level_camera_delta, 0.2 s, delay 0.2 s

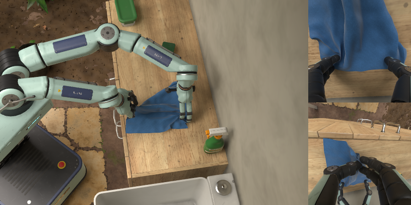R -81 1611 778, 30 91 30, -19 -25 95, 0, tips 0 -6 173, 15 9 176, -15 8 176. L 151 1669 817, 1 100 -2, -13 2 99, 133, tips 0 81 174, 15 -65 177, -15 -85 175. Camera 2509, 1 90 44, 100 -1 0

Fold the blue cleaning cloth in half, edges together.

R501500499t500520489i500481491m500483492 L498475501501500500417t500451500i500527500m500542505
